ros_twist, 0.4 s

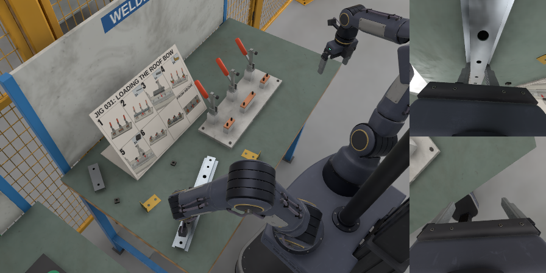R 355 -426 162, 0 0 -100, -31 -95 0, 110. L 364 308 19, 24 -44 -87, 88 48 0, 32. Base. Camera -11 633 1085, 42 -40 -81, -70 -72 0

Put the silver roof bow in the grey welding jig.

right_twist: {linear: {x: 0.000, y: 0.000, z: 0.000}, angular: {x: 0.00, y: 0.00, z: 0.00}}
right_gripper: {position: 0.110}
left_twist: {linear: {x: 0.003, y: -0.002, z: 0.060}, angular: {x: 0.00, y: 0.00, z: 0.00}}
left_gripper: {position: 0.000}
cmd_vel: {linear: {x: 0.000, y: 0.000}, angular: {z: 0.000}}
